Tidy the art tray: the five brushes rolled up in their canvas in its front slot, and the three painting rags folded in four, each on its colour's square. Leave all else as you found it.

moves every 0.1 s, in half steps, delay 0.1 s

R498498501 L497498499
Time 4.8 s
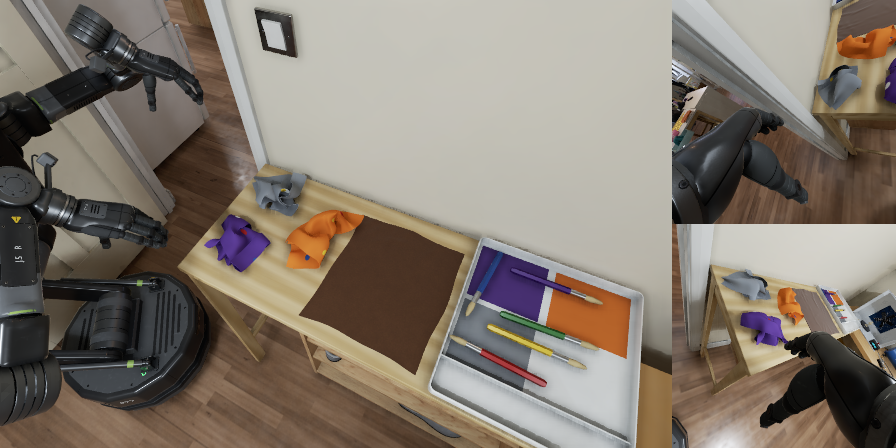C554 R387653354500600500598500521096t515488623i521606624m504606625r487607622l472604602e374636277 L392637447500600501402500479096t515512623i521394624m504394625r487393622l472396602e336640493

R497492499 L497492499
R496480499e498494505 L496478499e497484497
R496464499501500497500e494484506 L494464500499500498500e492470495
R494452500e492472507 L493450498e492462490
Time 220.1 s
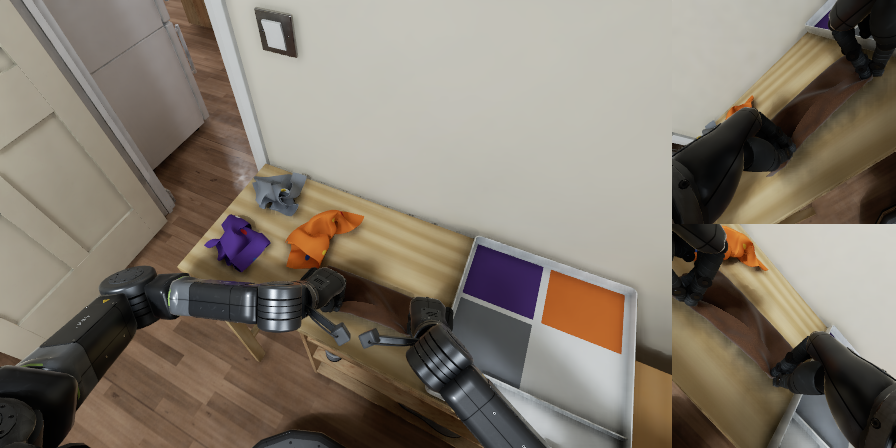C554 R532682312500600500518500598000t516539626i525549625m509550627r490543556l478542551e574640224 L490681326500600501446501416000t516454624i525451625m505456624r490457556l478458551e400650319

R496510495 L496512495500502500500
L497506497
hold
hold
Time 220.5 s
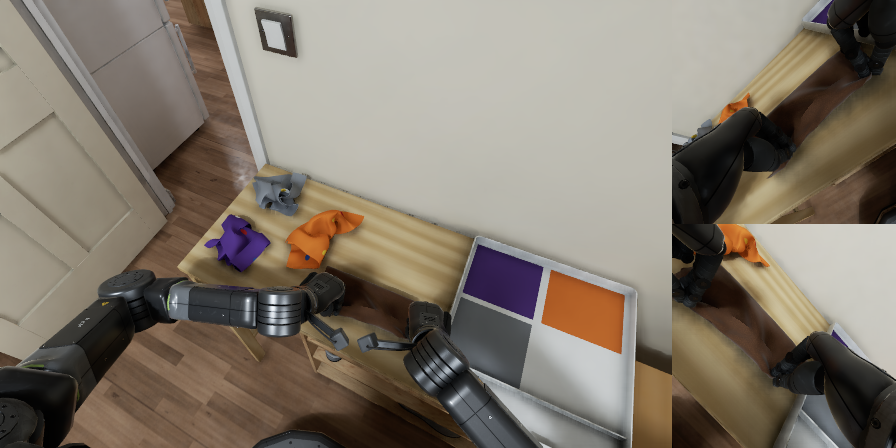C554 R532684311500600500519500598000t516539626i525549625m509550627r490543556l478542551e573642223 L489684325500600501446501416000t516454624i525451625m505456624r490457556l478458551e399652318

hold
R499498496
R498500494 L497500497
R497500492 L494502496
R495500491500502500500 L494502494
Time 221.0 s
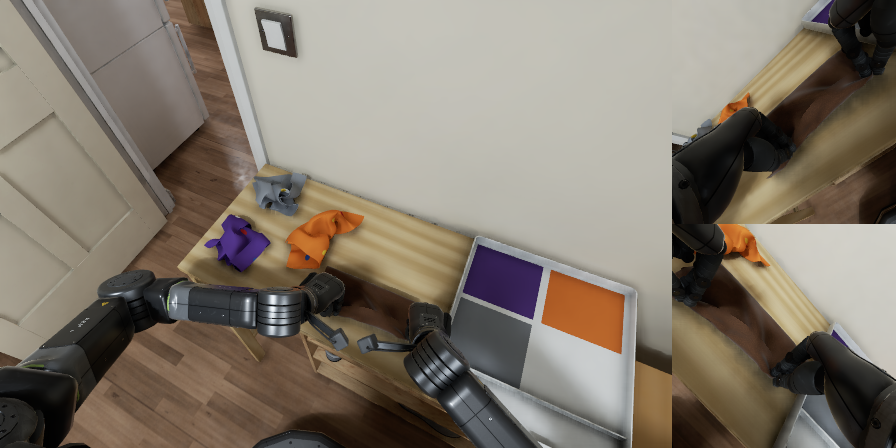C554 R531684311500600500519500598000t516539626i525549625m509550627r490543556l478542551e574642223 L489684325500600501446501416000t516454624i525451625m505456624r490457556l478458551e399652318

R496500489 L494502494
R496500489 L491502493500498500500
R498502488500502500500 L492502495
R497504486 L494502494
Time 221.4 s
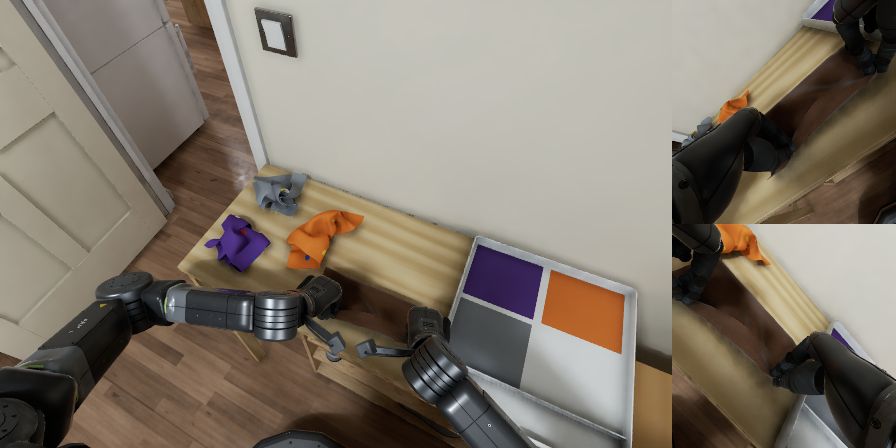C554 R531684309500600500520500598000t516539626i525549625m509550627r490543556l478542551e574642221 L488685324500600501446501416000t516454624i525451625m505456624r490457556l478458551e397652318

R495502487 L495502493
R496502489499502498500e504496499 L494502494
R497500492
R498498494 L495500498
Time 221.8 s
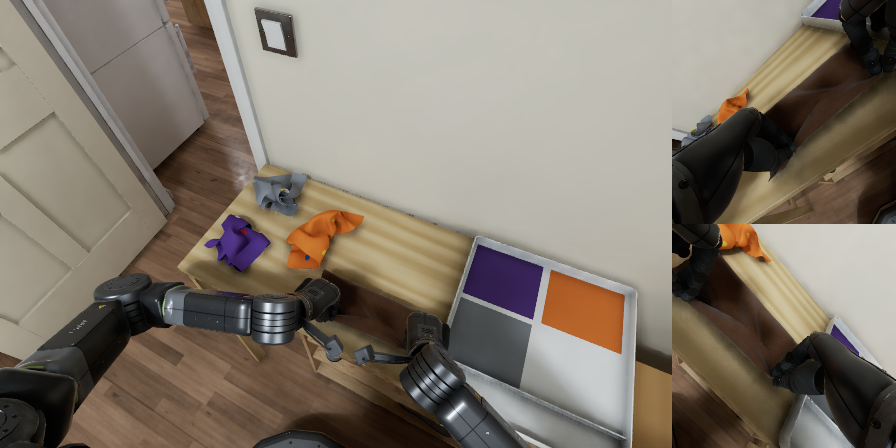C554 R530686306500600500522500598000t516539626i525549625m509550627r490543556l478542551e574642220 L487686323500600501446501416000t516454624i525451625m505456624r490457556l478458551e397653317

R498498494
hold
hold
hold
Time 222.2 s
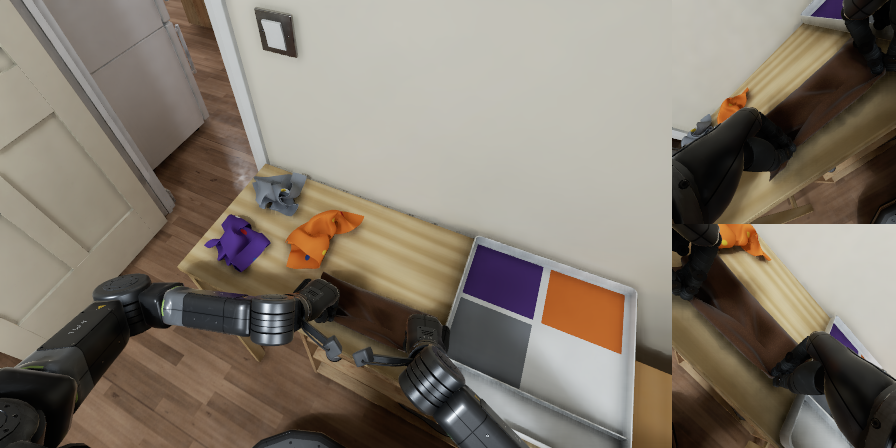C554 R530686306500600500522500598000t516539626i525549625m509550627r490543556l478542551e574642220 L486686323500600501446501416000t516454624i525451625m505456624r490457556l478458551e396653317

hold
hold
hold
hold
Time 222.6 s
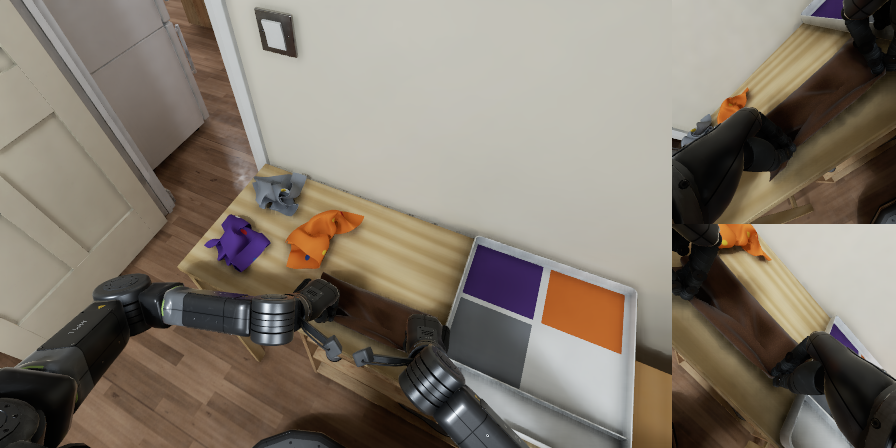C554 R530686306500600500522500598000t516539626i525549625m509550627r490543556l478542551e574642220 L486686323500600501446501416000t516454624i525451625m505456624r490457556l478458551e396653317

hold
R494498494t501520493i497493497m497492495 L495498493t501492497i497507498m500501499r499500501l500500501
R491498486t500509497i499502500m498501497r500498503l500499501 L493498486t500501499i500498500m501493501r499501502l500500503
R488498479t499496498i500511501m499511499r500497506l500499504 L489498481t500512500i501491500m501484501r500502505l501502506
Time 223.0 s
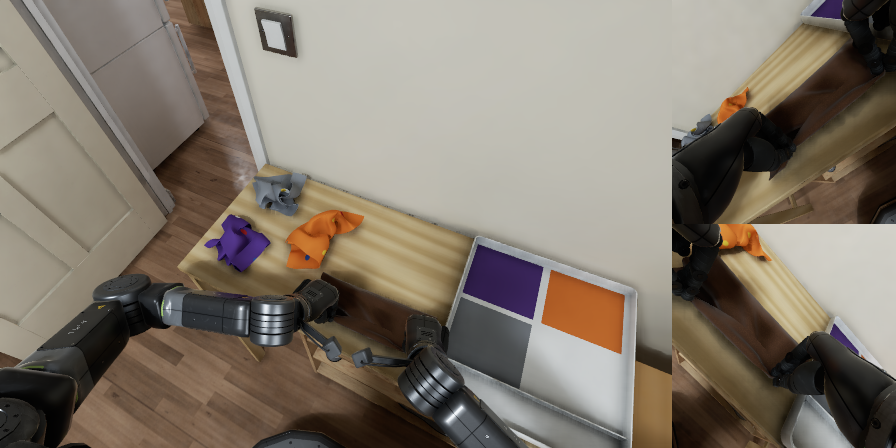C554 R530686305500600500522500598000t516539626i525548625m508550627r490543556l478542551e574642220 L486686322500600501446501416000t516454624i524450626m505456624r490457556l478458551e396653317

R487496477t500491498i500514501m499514499r500498509l501498505 L486496478t499516501i501487500m501485501r500503508l501502507
R487496475t500488498i500515500m499513500 L485496476t499517501i499489499m501482502l501502505
R487494475t500492500i499509499m499506500r500500504 L487496475t499508501m500492501r500501505e493498498
R489488481t500497500i499503499r500500502l500500502 L489488481i499497500l500500501
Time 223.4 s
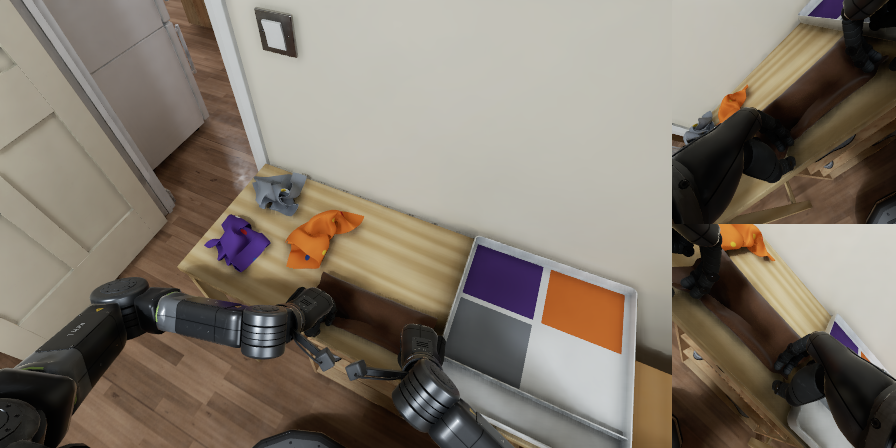C554 R527685300500600500522500598018t515531624i525563626m506564625r490540565l479540556e575643217 L483686318500600501447501415016t515469624i524438625m507438625r490460564l479461558e394654316

R491482486m500499500 L493480488l500500501
R494476494t500501500l500500502 L495476493
R497472497i500499500l500500502 L499472496
R498472501 L498470501
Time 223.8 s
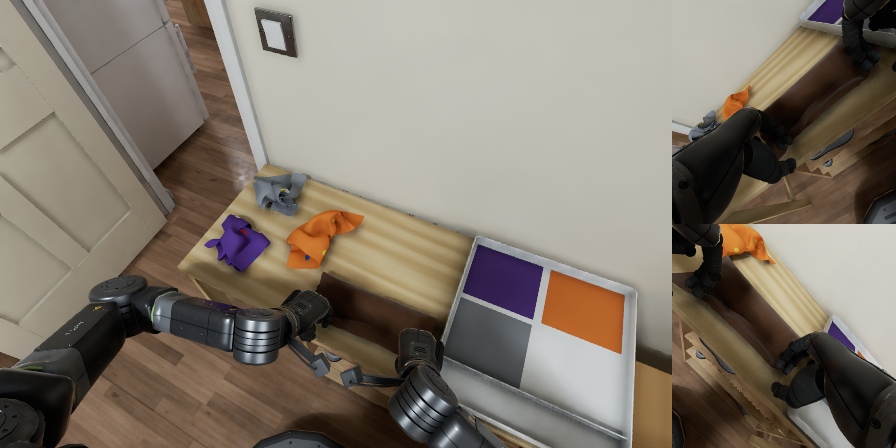C554 R526681298500600500522500598019t515530624i524564625m506564625r490540566l478540558e575642217 L482682315500600501446501416019t515470625i524437625m506436625r490460566l478461559e394653316

R500472500 L499470498
R500472500l501499501 L499470498
R499472498 L499474498
R499472498 L497474499
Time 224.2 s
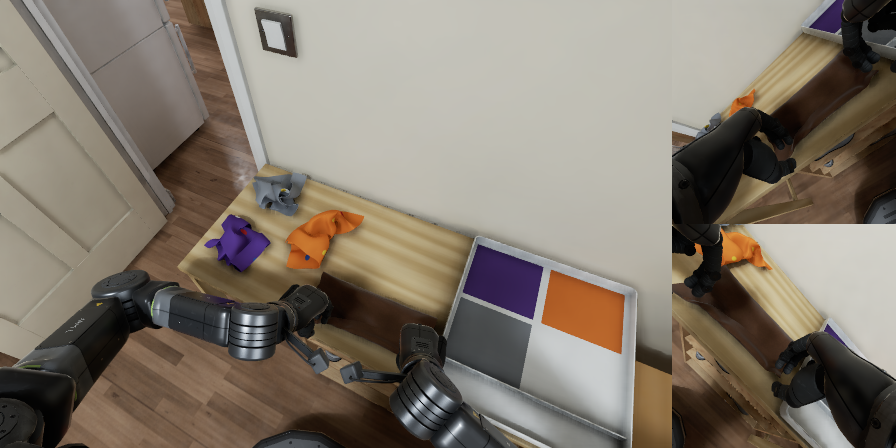C554 R526676298500600500522500598018t515530624i524563625m506564625r490540566l479539560e576640218 L482676315500600501446501416019t515470625i524436625m506436625r490460566l478461559e396651318

R498474501 L497474499
R498482501 L498482501
R500488500 L500488500
R499492498
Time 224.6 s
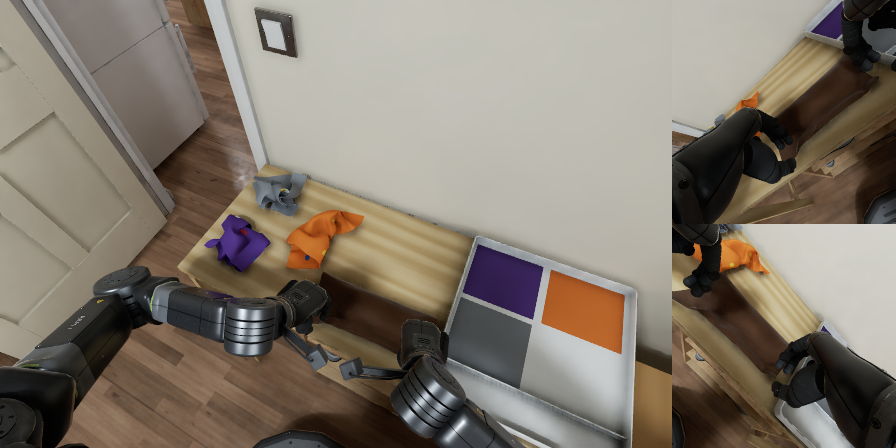C554 R526671298500600500522500598018t515530624i524563625m506564625r490540566l479539560e576638220 L482672315500600501446501416019t515470625i524436625m506436625r490460566l478461559e398650319

hold
hold
L498498501
hold
hold
hold
L498498501
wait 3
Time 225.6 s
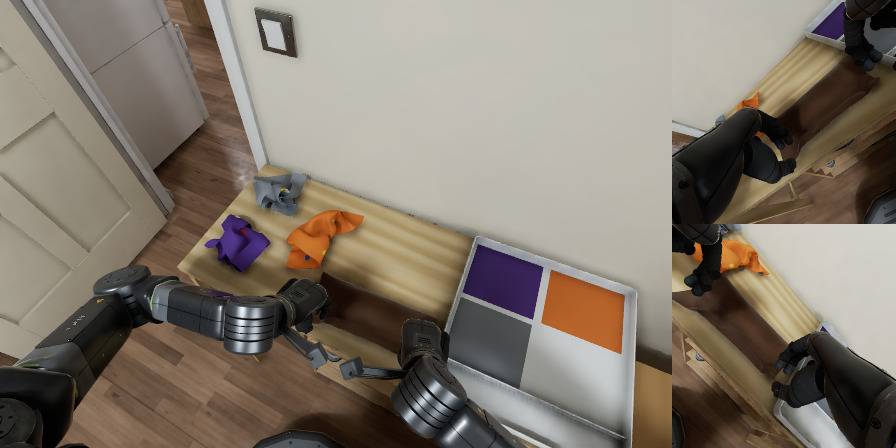C554 R526671298500600500522500598018t515530624i524563625m506564625r490540566l479539560e576638220 L482671315500600501446501416019t515470625i524436625m506436625r490460566l478461559e398650319

Rt500499500i500502501m500501500
Rt499490502i500513503m500507502r500499505l500500501
Rt499475503i499524503m500520503r499501525l501498514
Rt500466500i498535499m499531502r498527550l499510538
Rt501468497i497526497m498533499r496557549l493542546
Ri498518496m498523497r499559529l491562529
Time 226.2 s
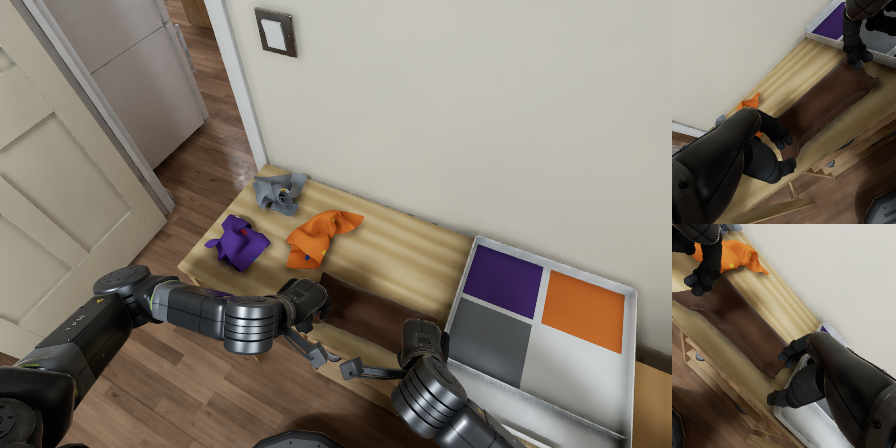C554 R526671298500600500522500598062t514508627i523588628m506582628r489541594l480536577e576638220 L482671315500600501446501416019t515470625i524436625m506436625r490460566l478461559e398650319

Rm499512497r499542506l494551506
Rr501517498l499528493
Rr500508498l501511495
Rm500501500r500504499
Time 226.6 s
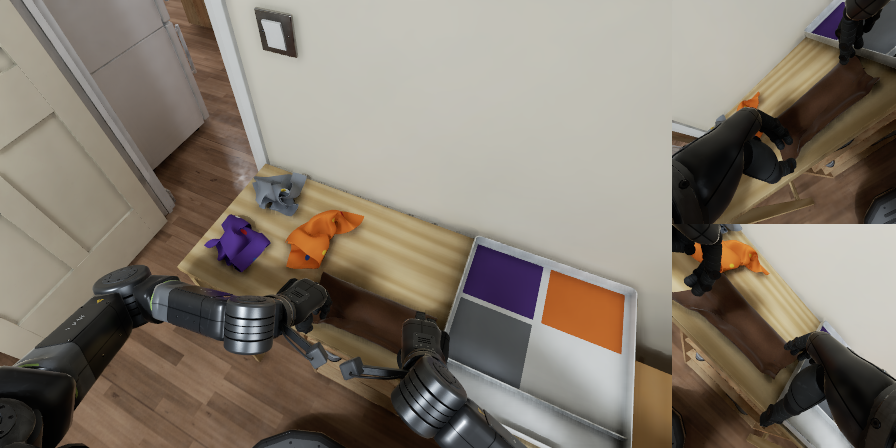C554 R526671298500600500522500598096t515489623i521606624m504605625r487603623l472597606e576638220 L482671315500600501446501416019t515470625i524436625m506436625r490460566l478461559e398650319

R498496505500502500500t500510501i500495501m500494500r500496500l500496502 L492494503
R495494515500504500500i500489501m500488500r500489500 L484488510
R492494526500506500500i500488501m500488500r500488500 L473480520502500499500
R491494533500510500500t500506500i500495500m500495500r500496500 L465472526503500497500
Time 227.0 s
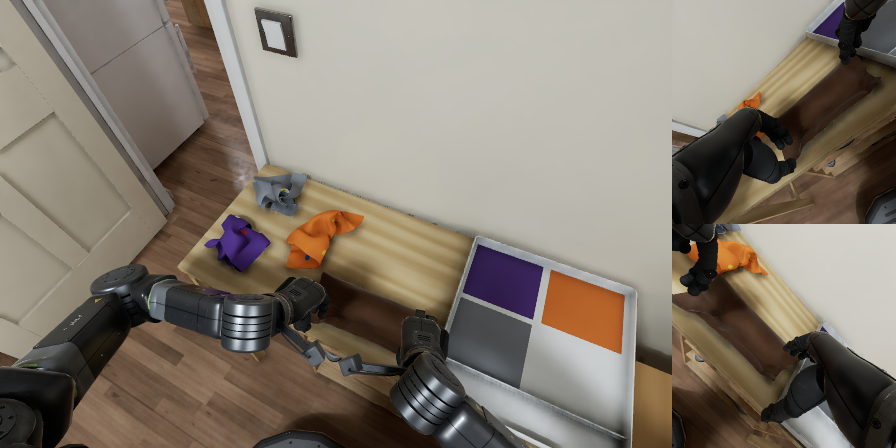C554 R525670299500600500523500597089t515496624i521600625m504600625r488601622l472599605e576638221 L480670316500600501446500416019t515470625i524436625m506436625r490460566l478461559e396649320

R486494537498510501500t500503500r500496500l500497501 L459468528503498497500e452472509
R482496538498510501500t500508501i500498500m500498500 L458466530
R479502537496508501500t500501500i500498500r500498500l500499500e479500548 L458466532504500499500
R479504535494508502500t500504500i500499500m500499500r500499500l500500501 L461466533504500499500
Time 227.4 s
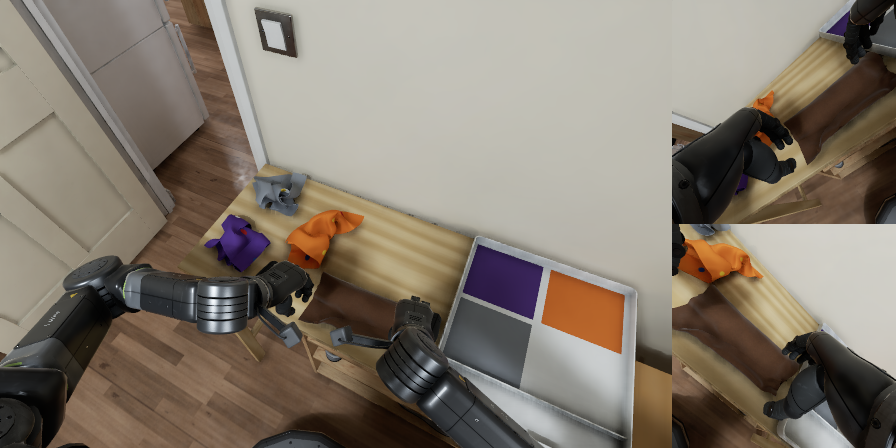C554 R523670307500600499530501595077t515502624i521594626m504594625r488593622l472594607e572639231 L472664323501600503447503415019t515470625i524436625m506436625r490460566l478461559e387644321

R477504536494506502500t500498500i500499500m500499500l500498501 L462466537504498499500
R476506534494506502500l500499501 L467466539503498497500
R478506533496508501500 L470468541503498497500
R479506535496508501500 L471470544506496498500
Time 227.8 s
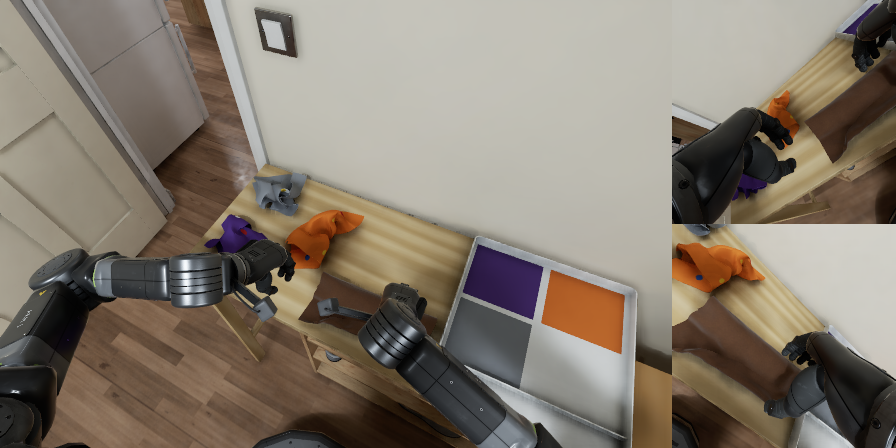C554 R518671315498600494535506594074t515503625i521592626m504592625r488592622l473592608e566640241 L464657331503600505448506415019t515470625i524436625m506436625r490460566l478461559e377638321

R479506535494506502500 L473470544506496498500
R478506533495506504500 L475470543505496496500
R479506531497506503500 L477470542505496496500
R480504528496506501500 L479472537506498498500
